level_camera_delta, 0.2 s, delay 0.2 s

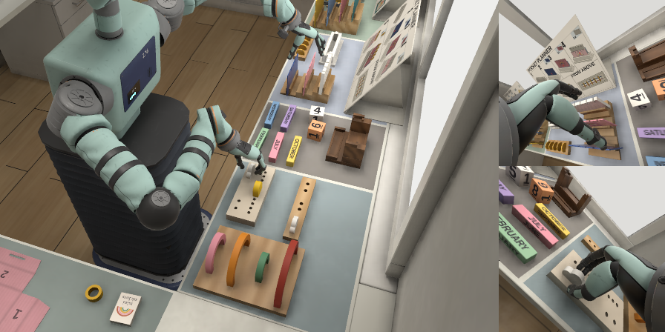R -5 967 842, 0 100 7, 97 2 -25, 30, tips 13 18 104, 18 61 105, 3 61 105. L 167 819 1168, 0 100 0, -98 0 -22, 81, tips 13 10 103, 18 -89 104, 3 -90 105. Base. Camera 1016, 0 75 66, 100 1 0

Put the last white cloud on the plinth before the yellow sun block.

R518461471499502500501t500500500i500500500m500500500 B500500500
